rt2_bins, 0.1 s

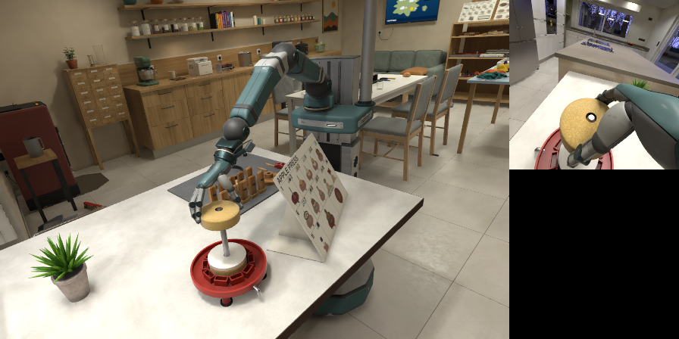R 841 77 226, 24 39 -89, 89 -45 4, 96, tips 16 -12 123, 22 107 123, 4 104 126. Base. Camera 1317 580 656, -72 -56 -42, -58 81 -9

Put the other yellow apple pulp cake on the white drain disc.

0 128 128 115 128 128 128 22 128 128 128 128 128 128 128 128 128 128 128 128
